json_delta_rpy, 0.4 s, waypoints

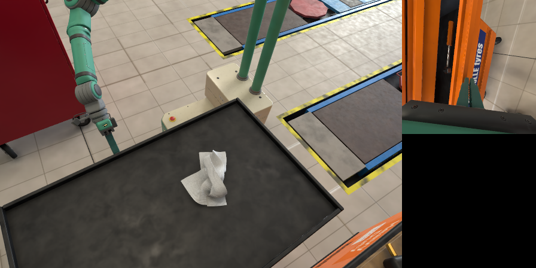R 480 305 665, -4 66 -75, 4 -75 -67, 3. Camera 506 898 1583, -33 -48 -81, -87 50 6

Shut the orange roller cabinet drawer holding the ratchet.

{"arm": {"position": {"x": -3.1, "y": 61.6, "z": 0.8}, "rotation": {"roll": 0.1, "pitch": 0.0, "yaw": 0.2}, "grip": 0.05}}
